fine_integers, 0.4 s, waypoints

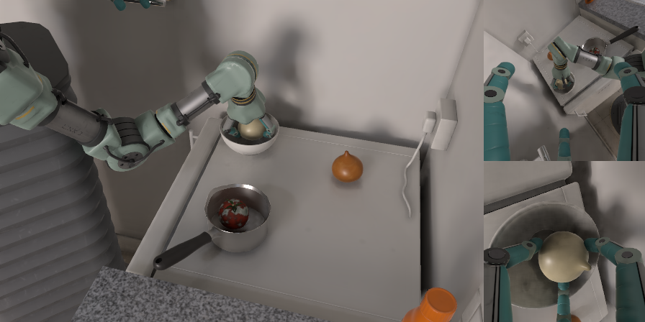R 583 -116 5, 33 29 -90, 94 -12 31, 66, tips 0 -42 146, 34 19 146, -37 20 146. L 398 4 352, 39 -66 -65, -86 -51 1, 142, tips 0 82 147, 71 -41 147, -71 -41 147. Camera 103 -917 739, 36 64 -68, 87 -49 -1
58287,-11568,509,22380,20710,6986,6640,0,-4185,14629,3446,1921,14612,-3724,2007,14642,39801,419,35164,21953,-12448,10111,14210,0,8202,14656,7109,-4106,14653,-7110,-4105,14652

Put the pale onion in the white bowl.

58418,-11294,-742,22373,20703,6984,5191,0,-3287,14447,2559,1299,14411,-2706,1346,14442,39750,403,35171,21949,-12458,10124,14210,0,8202,14656,7110,-4106,14652,-7110,-4105,14652
